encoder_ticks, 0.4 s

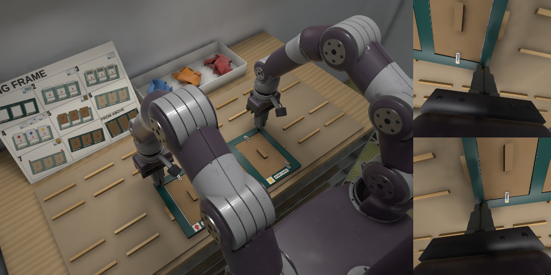R joints -1 21 34 86 0 39 0, 465 -183 56, -1 0 -100, -2 100 0, 5. L joints 1 31 16 96 -1 36 1, 472 196 57, 0 1 -100, -2 100 1, 5. Torso joints 656. Base. Camera -20 348 849, 53 -35 -78, -57 -82 -2
2040,2289,2438,3022,2049,2495,2046,5,2057,2399,2236,3143,2041,2462,2057,5,656,0,0,2048

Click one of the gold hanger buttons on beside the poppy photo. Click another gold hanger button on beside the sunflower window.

2039,2300,2441,3017,2048,2487,2047,0,2057,2406,2241,3142,2041,2452,2057,0,656,0,0,2048
